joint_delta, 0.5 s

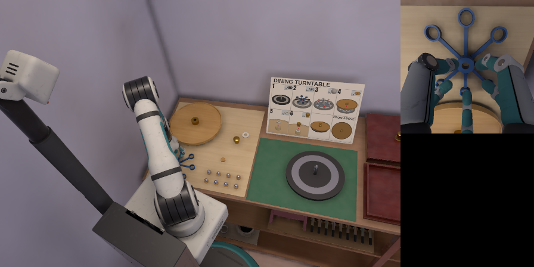R joints -48 50 109 0 21 -3, 377 360 73, 0 0 -100, 63 78 0, 53, tips 0 -35 147, 33 -10 146, 21 28 146, -20 28 146, -33 -11 146. Torso joints 805. Base. Camera -185 -410 1352, 45 44 -78, 52 -84 -17

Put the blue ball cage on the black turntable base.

R498558480501463506501t500500500i500500500m500500500r500500500l500500500 B500500500
